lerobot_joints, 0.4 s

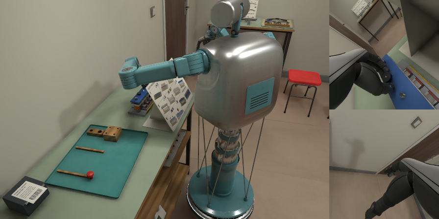R joints 48 18 -23 116 20 -112 30, 515 -181 242, 0 0 -100, 100 0 0, 96, tips 15 -12 123, 21 106 124, 4 106 125. L joints 71 61 -77 93 96 -50 -32, 506 281 119, -1 1 -100, -56 82 2, 29, tips 15 -25 124, 24 -69 125, 7 -69 125. Torso joints 345. Base. Camera -795 865 898, 72 -40 -57, -50 -86 -3
{"right_j1.pos": 48.1, "right_j2.pos": 17.7, "right_j3.pos": -22.5, "right_j4.pos": 115.6, "right_j5.pos": 20.1, "right_j6.pos": -112.5, "right_j7.pos": 30.1, "right_grip.pos": 100, "right_thumb_x.pos": 15.1, "right_thumb_y.pos": -11.9, "right_thumb_z.pos": 123.1, "right_index_x.pos": 21.2, "right_index_y.pos": 105.6, "right_index_z.pos": 124.3, "right_middle_x.pos": 4.1, "right_middle_y.pos": 106.2, "right_middle_z.pos": 125.3, "left_j1.pos": 71.0, "left_j2.pos": 61.3, "left_j3.pos": -76.9, "left_j4.pos": 92.9, "left_j5.pos": 96.4, "left_j6.pos": -50.0, "left_j7.pos": -32.3, "left_grip.pos": 30, "left_thumb_x.pos": 15.0, "left_thumb_y.pos": -24.7, "left_thumb_z.pos": 124.4, "left_index_x.pos": 24.0, "left_index_y.pos": -68.7, "left_index_z.pos": 125.0, "left_middle_x.pos": 6.5, "left_middle_y.pos": -68.6, "left_middle_z.pos": 125.0, "t1.pos": 345.3, "forward.pos": 0.0, "left.pos": 0.0, "turn_left.pos": 0.0}

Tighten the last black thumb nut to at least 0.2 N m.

{"right_j1.pos": 48.1, "right_j2.pos": 17.7, "right_j3.pos": -22.6, "right_j4.pos": 115.7, "right_j5.pos": 20.1, "right_j6.pos": -112.5, "right_j7.pos": 30.1, "right_grip.pos": 100, "right_thumb_x.pos": 15.0, "right_thumb_y.pos": -11.9, "right_thumb_z.pos": 123.1, "right_index_x.pos": 21.2, "right_index_y.pos": 105.6, "right_index_z.pos": 124.3, "right_middle_x.pos": 4.0, "right_middle_y.pos": 106.1, "right_middle_z.pos": 125.3, "left_j1.pos": 70.8, "left_j2.pos": 62.9, "left_j3.pos": -77.5, "left_j4.pos": 96.2, "left_j5.pos": 91.7, "left_j6.pos": -46.6, "left_j7.pos": -22.9, "left_grip.pos": 30, "left_thumb_x.pos": 15.2, "left_thumb_y.pos": -24.4, "left_thumb_z.pos": 124.5, "left_index_x.pos": 24.0, "left_index_y.pos": -68.9, "left_index_z.pos": 125.0, "left_middle_x.pos": 6.5, "left_middle_y.pos": -68.7, "left_middle_z.pos": 124.9, "t1.pos": 345.3, "forward.pos": 0.0, "left.pos": 0.0, "turn_left.pos": 0.0}
